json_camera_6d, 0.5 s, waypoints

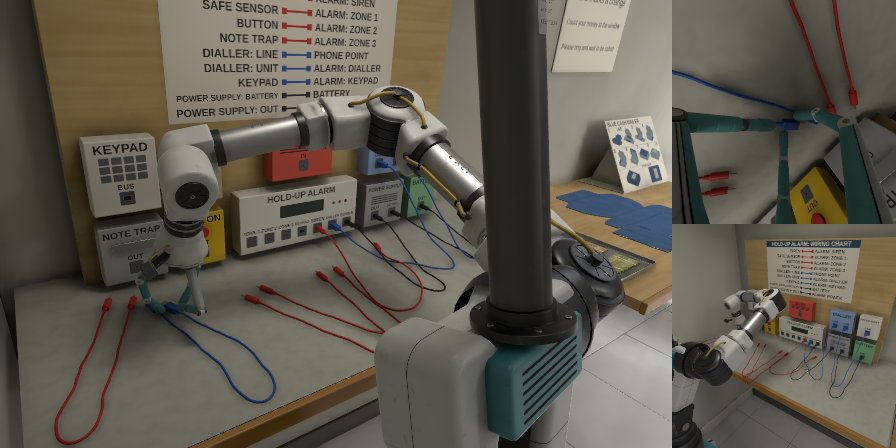R -296 157 843, -28 76 59, -61 -61 50, 30, tips 0 -19 167, 19 12 200, -19 10 200. Base. Camera 495, 5 -92 -39
{"arm": {"position": [-0.296, 0.157, 0.843], "rotation": [-0.743, 0.225, -0.631, -0.610, -0.614, 0.500], "gripper": 0.030, "thumb": [0.000, -0.019, 0.167], "index": [0.019, 0.012, 0.200], "middle": [-0.019, 0.010, 0.200]}, "base": [0.000, 0.000, 0.000]}

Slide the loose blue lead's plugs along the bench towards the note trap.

{"arm": {"position": [-0.284, 0.125, 0.830], "rotation": [-0.740, 0.223, -0.634, -0.612, -0.615, 0.498], "gripper": 0.029, "thumb": [0.000, -0.019, 0.167], "index": [0.019, 0.011, 0.200], "middle": [-0.019, 0.010, 0.200]}, "base": [0.000, 0.000, 0.000]}
